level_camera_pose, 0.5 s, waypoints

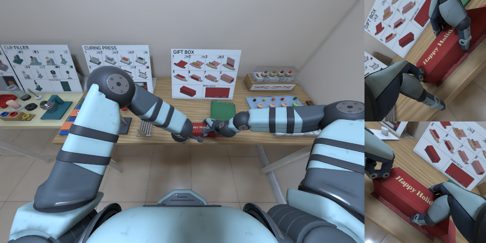R 118 580 357, -31 95 0, 2 1 100, 59, tips 11 5 104, 17 78 106, 2 76 106, -12 76 103. L 10 581 332, 0 100 1, -5 1 -100, 42, tips 13 11 103, 17 -33 52, 4 -54 102, -8 -31 50. Base. Head 0 54. Camera 607, 0 81 58, 100 0 0
R530645339469595500502501600059t500500500i500500500m500500500r500500500 L502645333500600501495501400042t500500500i500500500m500500500r500500500 B500500500 E500500

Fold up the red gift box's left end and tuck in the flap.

R529645339469595501502500600063t500498500i500502501m500502500r500503500 L503646333500600500494500400044t500500499i502495504m501501500
